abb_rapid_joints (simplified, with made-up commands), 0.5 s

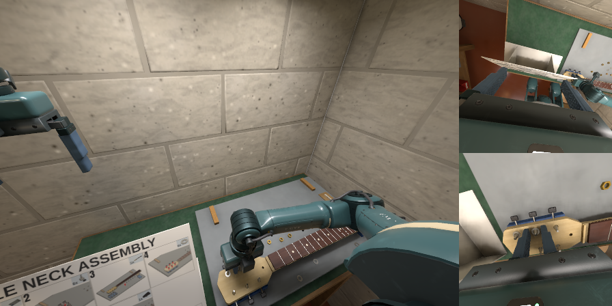R joints 46 46 -78 127 -126 90 -102, 298 -143 65, 0 2 -100, -1 -100 -2, 22. L joints 122 42 -91 99 117 -106 60, 414 184 448, 0 0 -100, 0 -100 0, 110. Torso joints 444. Base. Head -22 32. Camera 112 -33 610, 79 -32 -53, -37 -93 0
T_ROB_R: MoveAbsJ [46.0,45.7,-78.2,127.0,-126.0,90.0,-101.6], v10, fine, tool0;
T_ROB_R: g_MoveTo 22.4;
T_ROB_L: MoveAbsJ [122.3,42.3,-91.4,98.7,117.4,-105.9,60.0], v10, fine, tool0;
T_ROB_L: g_MoveTo 110.0;
Set_torso [443.6];
Set_base [0.0,0.0,0.0];
Set_head [-22.0,32.1];

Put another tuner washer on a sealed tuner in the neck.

T_ROB_R: MoveAbsJ [52.7,48.7,-72.3,130.6,-115.8,95.6,-102.7], v150, fine, tool0;
T_ROB_R: g_MoveTo 27.4;
T_ROB_L: MoveAbsJ [122.3,42.2,-91.5,98.7,117.4,-105.9,60.0], v10, fine, tool0;
Set_base [0.0,0.1,0.0];
